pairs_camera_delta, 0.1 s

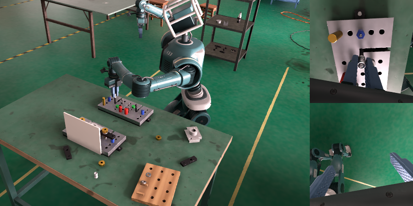R -107 -507 2048, -5 83 56, -9 -56 82, 110. L -236 -50 1669, -6 82 56, 72 -36 60, 15. Base. Camera 1003, 5 -83 -56

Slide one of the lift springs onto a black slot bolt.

R: position x=+0 y=+0 z=+0 | L: position x=+0 y=+7 z=+5 grip=-15 | base forward=+0 left=+0 turn_left=+0.0
